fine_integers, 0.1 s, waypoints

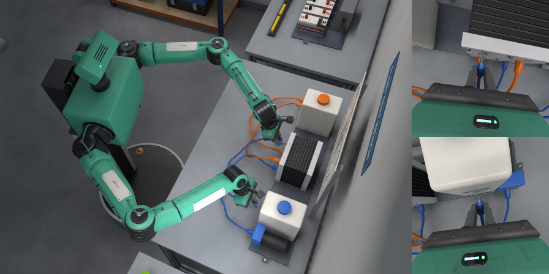R 730 -273 135, 38 -8 -92, -21 -98 0, 16. L 794 36 136, 38 -8 -92, -20 -98 0, 16. Base. Camera 748 -791 1564, -17 48 -86, 97 22 -7
73039,-27254,13524,30227,-3133,6142,1647,79380,3623,13568,30232,-3122,6185,1649,0,0,0

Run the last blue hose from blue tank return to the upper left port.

73611,-27361,13588,30280,-3196,6191,0,79872,3471,13652,30224,-3114,6200,36,15,-3,-8
